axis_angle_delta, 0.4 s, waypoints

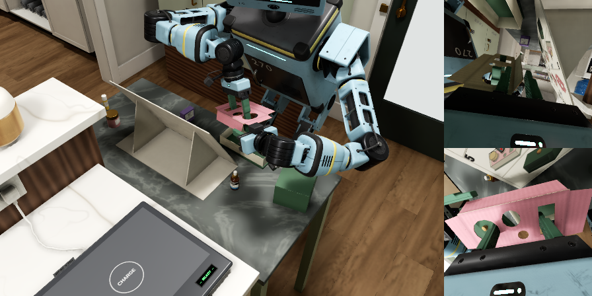R 410 78 180, 14 36 -92, -32 -87 -39, 75. L 482 137 190, -32 -87 -37, 94 -34 1, 28. Base. Camera 1226 692 1022, -54 -46 -70, -65 76 0

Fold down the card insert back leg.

right position: 0.0 0.0 0.0; rotation: 0.69 -0.51 0.51 0.1; gripper: 6.5
left position: -1.0 0.6 -0.6
base: 0.0 0.0 0.0
